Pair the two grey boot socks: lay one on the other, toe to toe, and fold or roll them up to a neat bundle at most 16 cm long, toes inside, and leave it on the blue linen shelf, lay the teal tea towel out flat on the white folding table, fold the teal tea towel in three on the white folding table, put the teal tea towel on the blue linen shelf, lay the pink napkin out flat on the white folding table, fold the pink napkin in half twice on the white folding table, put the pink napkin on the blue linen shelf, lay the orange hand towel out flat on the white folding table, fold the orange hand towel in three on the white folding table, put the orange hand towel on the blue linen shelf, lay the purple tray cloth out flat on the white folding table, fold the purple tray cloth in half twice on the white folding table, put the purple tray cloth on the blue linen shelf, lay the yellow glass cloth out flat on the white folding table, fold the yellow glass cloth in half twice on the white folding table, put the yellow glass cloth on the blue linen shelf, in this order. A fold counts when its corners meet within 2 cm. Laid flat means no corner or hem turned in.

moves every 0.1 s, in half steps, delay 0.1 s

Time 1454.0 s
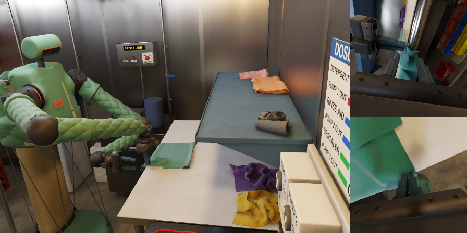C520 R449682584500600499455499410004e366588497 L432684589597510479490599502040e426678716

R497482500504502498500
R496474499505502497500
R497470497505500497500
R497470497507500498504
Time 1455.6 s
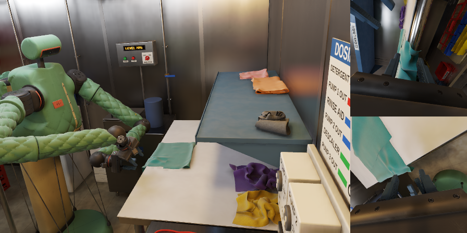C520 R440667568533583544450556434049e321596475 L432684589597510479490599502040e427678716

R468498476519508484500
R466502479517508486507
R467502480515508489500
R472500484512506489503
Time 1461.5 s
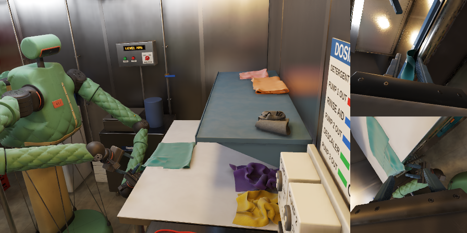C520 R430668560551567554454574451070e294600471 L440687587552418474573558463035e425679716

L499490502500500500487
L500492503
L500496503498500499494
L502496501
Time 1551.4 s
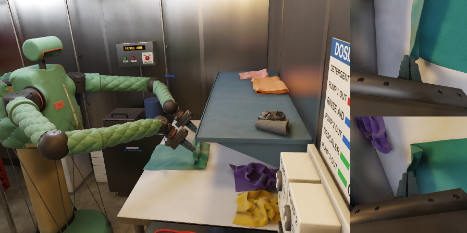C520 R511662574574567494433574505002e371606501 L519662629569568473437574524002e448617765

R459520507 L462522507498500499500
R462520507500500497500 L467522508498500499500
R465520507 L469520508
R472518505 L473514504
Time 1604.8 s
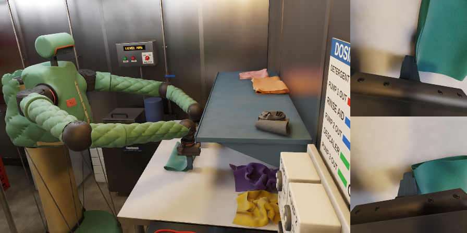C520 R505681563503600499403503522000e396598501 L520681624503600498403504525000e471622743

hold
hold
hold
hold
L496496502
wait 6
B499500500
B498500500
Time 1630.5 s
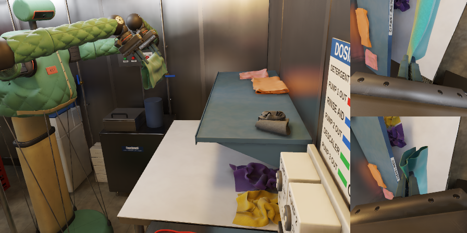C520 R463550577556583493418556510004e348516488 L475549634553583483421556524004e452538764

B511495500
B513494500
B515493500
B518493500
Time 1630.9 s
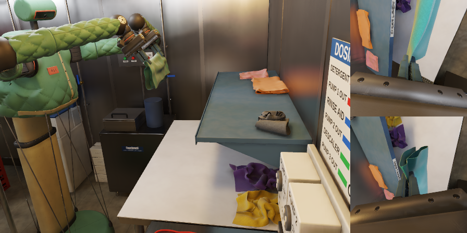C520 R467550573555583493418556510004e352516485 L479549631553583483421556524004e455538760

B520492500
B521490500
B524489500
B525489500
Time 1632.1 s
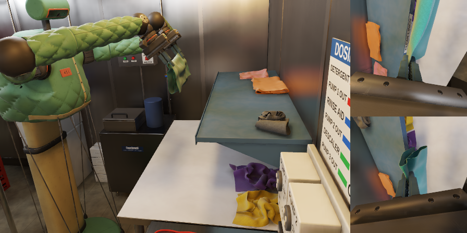C520 R494550550555583493418556510004e378516461 L505550607553583483421556524004e482538737

B529488500
B529488500
B528488500
B526488500
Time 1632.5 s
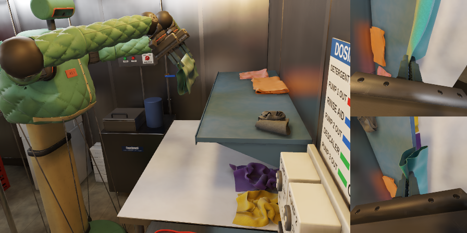C520 R504550541556583493418556510004e388516452 L515549598553583483421556524004e492538728

B525489499
B524490500
B522490500
B520491500
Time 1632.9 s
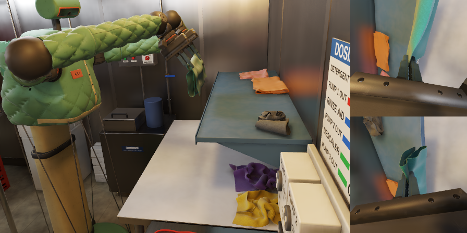C520 R513550532555583493418556510004e397516444 L524550590553583484421556525004e501538720

B518492500
B516493500
B513494500
B511495500
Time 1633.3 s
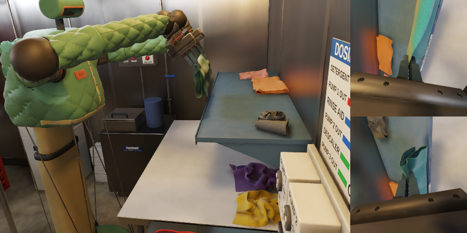C520 R519550527555583493418556510004e403516438 L531549584553583483421556525004e508538714

B509496500
B506497500
hold
hold
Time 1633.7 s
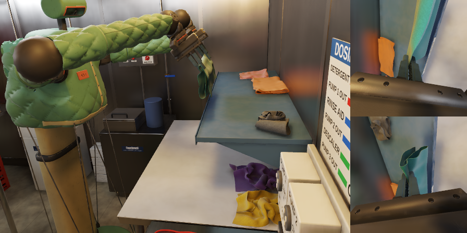C520 R522550524555583493418556510004e406516435 L534549581553583483421556525004e511538711

hold
hold
hold
hold
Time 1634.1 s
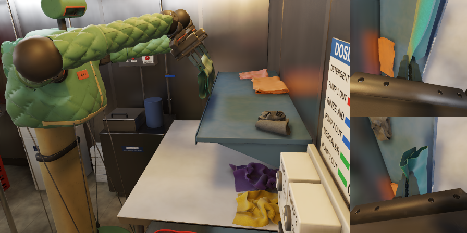C520 R522549524556583493418556510004e406516435 L534549581553583483421556524004e511538711

hold
hold
hold
hold
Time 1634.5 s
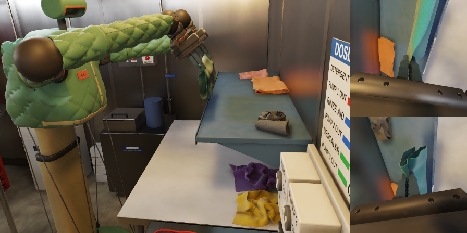C520 R523550524555583493418556510004e407516435 L534550581553583483421556525004e511538711

hold
L497498503
R500498503 L500498503
R506500500 L506498500
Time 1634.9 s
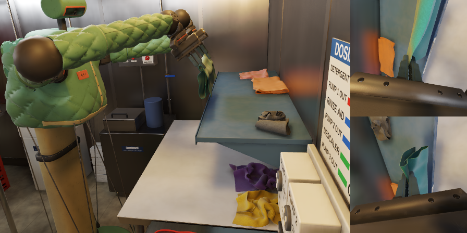C520 R522550524556583493418556510004e407516435 L534549581553583483421556524004e511538711

R513498498498500499500 L513498498498500499500
R522498495500500497500 L522500495500500497500
R531498495501500496500 L534500494498500496500
R543498492500500494500 L545500491497500495500
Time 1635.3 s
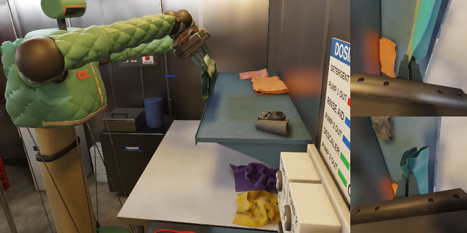C520 R526550523556582493418557510004e408516436 L537550580554582483421557524004e511539711

R550498490498500493500 L550500490498500493500
R550500490498500493500 L555500491498498493500
R552500489498500493500e531510516 L559500490498500493500
R557500486499500492500 L562500489498500493500
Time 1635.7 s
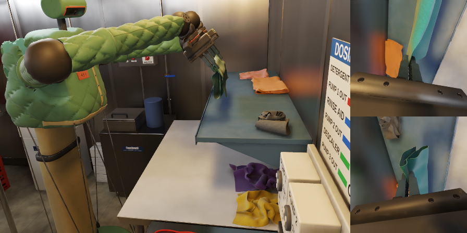C520 R536551520560580493421560509004e412518438 L549551578558580482424560523004e512540709

R561500487499500492500 L561500487498500493500e507508480
R561500487498500493500 L561500484497500492500
R557500488498500493500 L557500486497500492500
R554502489501500493500 L552504489
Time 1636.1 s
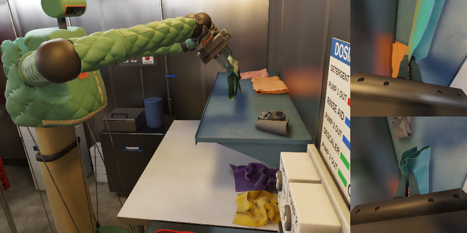C520 R550551517564577492424564509004e418519441 L563551574561577481427564522004e513541706

R551498486500500494500 L549500492498500496500
R553502484500500494500 L550502488498500493500
R554506486500500494500 L553506487498500493500
R557508483500500494500 L558508484e509508465
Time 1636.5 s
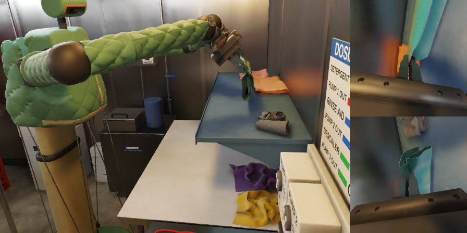C520 R563553514567574492426567509004e423521444 L575553572564574480429567521004e514542703

R558506484498500493500e542516531 L561508484498500496500
R556506487 L560506485498500493500
R552502489500500494500 L551504486
R543506492500500494500 L544504488498500496500
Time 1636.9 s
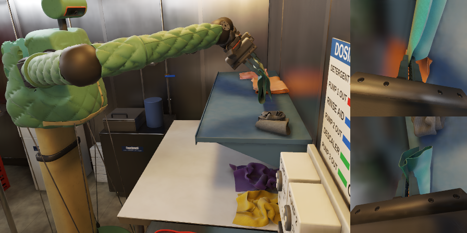C520 R576555510569572492429570508004e429523448 L589555568567572480431570521004e515543698

R533504492 L535502490498500496500
R524502497 L524500494
R516500500500500497500 L513498498
R506498500 L504496501
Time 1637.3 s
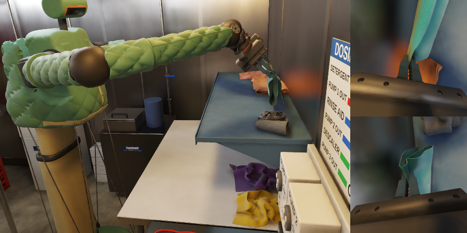C520 R585557508571570492430571508004e433525452 L597557565568570479433571520004e516544694

hold
hold
L497496500
hold
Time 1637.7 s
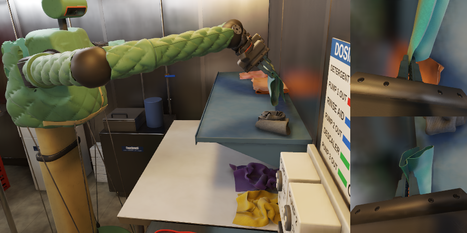C520 R586557508571570492431572508004e434526452 L598557565568570479433572520004e516544693

hold
hold
L497496500
L497496500
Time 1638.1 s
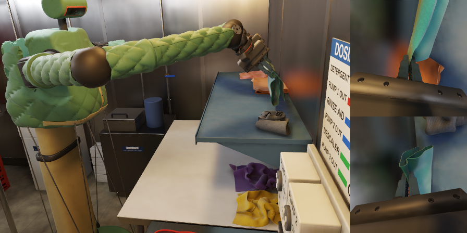C520 R586557508571570492431572508004e434526452 L598557565568570479433572520004e516544693

hold
hold
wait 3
R502500501 L501502498
R505506497 L507508495498500499500
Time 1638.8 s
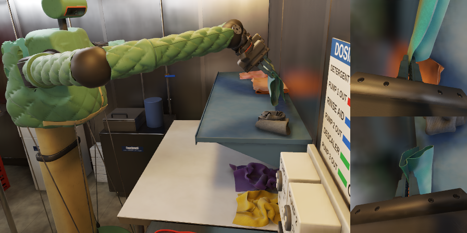C520 R586557508571570492431572508004e434526452 L598557565568570479433572520004e516544693

R512512492 L509514492
R516516490 L512518492
R516518490 L513520490500498497500
R514520493 L511522491
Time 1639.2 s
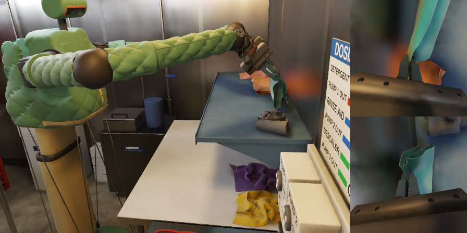C520 R589560506571570492431572508004e435527453 L601560563569570479433572520004e516546691

R505520497 L502522494
R496522502 L494522500
R486522504 L486522504e501514490
R482524506 L482524506
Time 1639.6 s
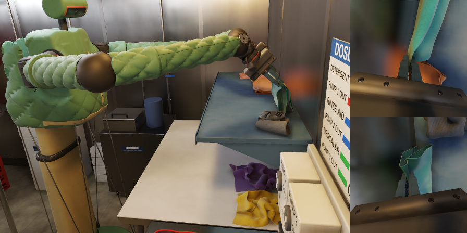C520 R591565505571570492431572508004e436530453 L603566562570569479434573519004e516549690

R479526506e510516506 L482524506
R479528506 L479526506
R479524503 L478524507
R478522505 L478526507
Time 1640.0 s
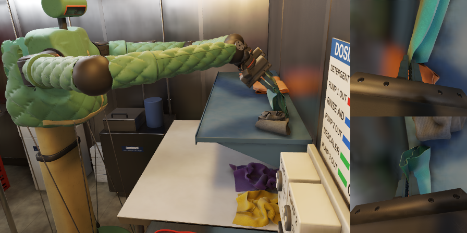C520 R587571506571569491431572508004e434532451 L599572563570569479434573519004e516550692

R479518506 L478520507
R477518509 L474520509
R471518509 L472520508
R469518508 L469520505
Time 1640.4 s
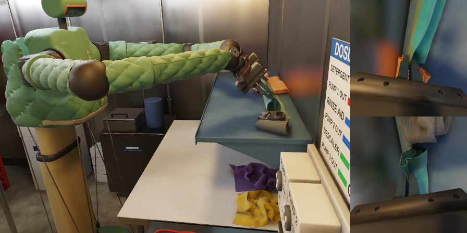C520 R583577507571570492431572508004e432534449 L595577564570569479434573519004e515554695

R471520507 L471518507
R474520506 L472518508
R475520508 L474518509
R475518508500500497500 L472518508
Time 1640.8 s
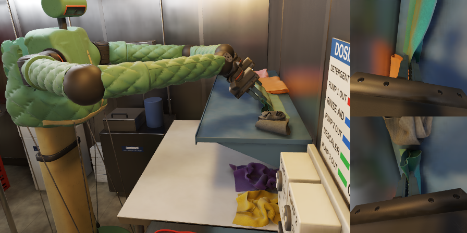C520 R577582508571569492431572508004e428537446 L589582565570569479434573519004e514557698

R472516508 L472518508498500499500
R472514508 L469516505
R472512508498500499500 L472514505500500497500
R471514507 L474514506
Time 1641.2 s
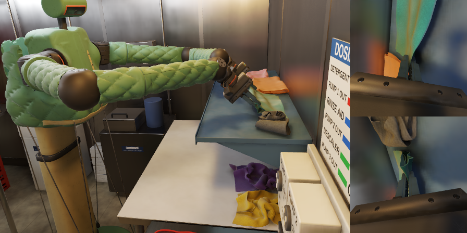C520 R572586509572569492432573508004e425539444 L583587566570568479435573519004e513560701

R471514507500500497500 L474512509500500497500
R474512509e500510500 L472510508e501512493
R478508507 L478506507
R485502505 L485502505
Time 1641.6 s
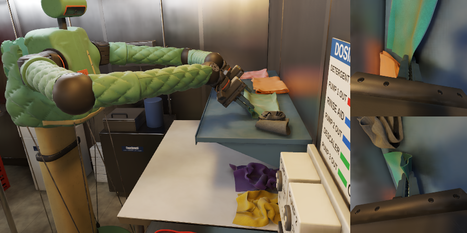C520 R566589510573567491433574508004e422541441 L577590568571567479436574519004e512562703

hold
R497500503498500499500
hold
hold
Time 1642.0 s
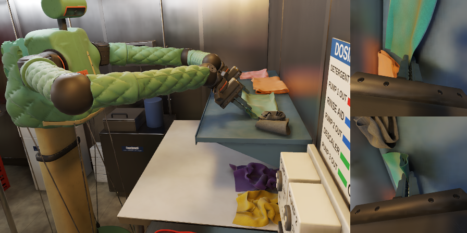C520 R564590511573567491433574508004e421541441 L576591568571567479436574519004e512562704

L496496502
R496496502
R496498502 L497500503
R497502503 L500504503
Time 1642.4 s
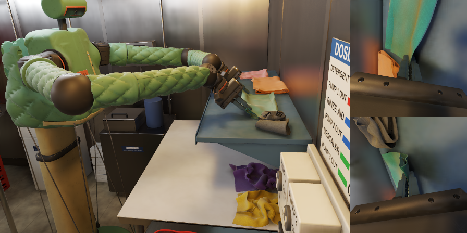C520 R564590511574567491433574507004e421541441 L576591568571567479436574519004e512562704

R498504506 L499506502
R498504506500500500514 L499504502498500499515
R500498503500500500505 L502500501498500499505
R504494501500500500518 L504496501500500500518
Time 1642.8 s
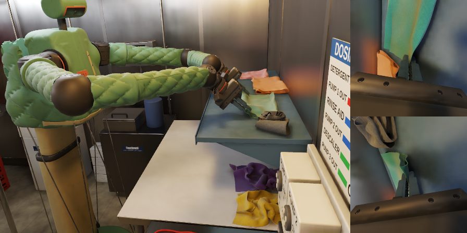C520 R564591511574567491434574507004e421542441 L576592568572566478436575519004e512563704

R507490501 L504498501
R507484501500500500522 L506490502502500501517
R506484502 L506494502
R503488503 L503496503
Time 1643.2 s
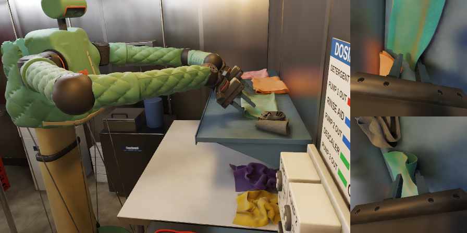C520 R566590511574567491434574508030e422541442 L578590568572566478437575519029e512562704

R497490503 L498496506
R486494504 L486496507
R474496506 L474494506
R468496507 L464494509
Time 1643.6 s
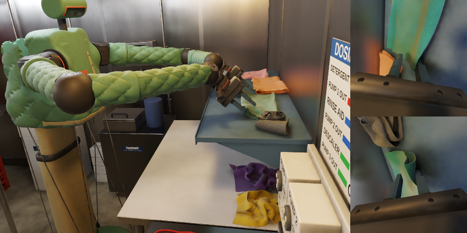C520 R565589511574567491434574507030e422541441 L577590568571567479436575519029e512562704

R464496506 L458494512
R462498507 L459496515e498502506
R468498507 L464496511
R476496506502500501504 L474496506500500500505
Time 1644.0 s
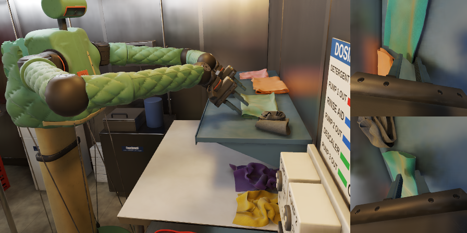C520 R558588512574567491434575507030e418541439 L569589570572566479436575519030e511562707

R482490506 L482492506
R489482504500500500510 L489482507500500500509
R492472503 L490472505
R490464505500500500507e509484505 L489466504500500500507e504498493
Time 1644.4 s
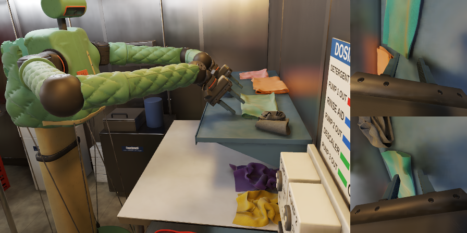C520 R555587512574567491434574508043e416541437 L565588571572566479436575519043e511561708

R490462505 L490464505e505488491
R493466502499500502503 L493464505500500500503
R498470499499500504500 L500468503500500503500
R504474495502500507500 L506476502501500508500
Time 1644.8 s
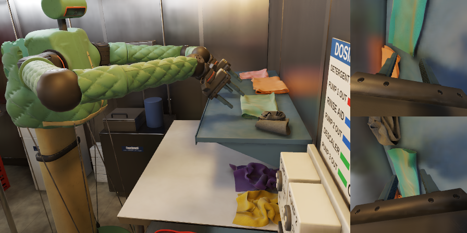C520 R553580513574567491433574508053e415537437 L564581572572566478437575519053e511558709

R508478491502500513500 L515478505504500514500
R510476485503500518505 L520474504506500518505
R509478484503500521500 L523474504506500521500
R510480482502500523500 L522476505507500522500
